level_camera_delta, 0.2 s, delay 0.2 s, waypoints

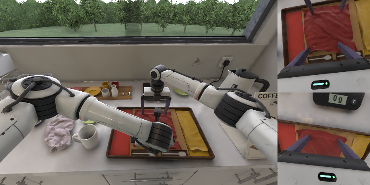R 92 501 432, 0 100 -5, 100 0 -1, 125. L 52 500 258, 0 91 42, 100 0 -1, 126. Base. Head -3 39. Camera 539, 0 63 78, 100 0 0

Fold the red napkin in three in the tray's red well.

R481486506500500500464 L496489510481501500460 B500500500 E497501
